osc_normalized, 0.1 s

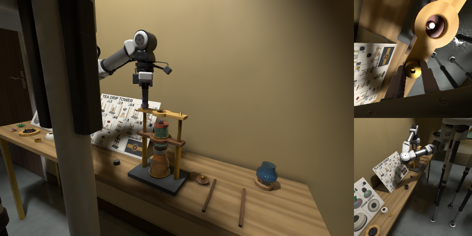R 500 -74 298, 0 0 -100, -87 -50 0, 27. Base. Camera -72 -369 432, 92 26 -28, 29 -96 6

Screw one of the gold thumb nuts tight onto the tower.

[0.000, 0.000, 0.000, 0.000, 0.000, 0.000, 0.23, 0.000, 0.000, 0.000]
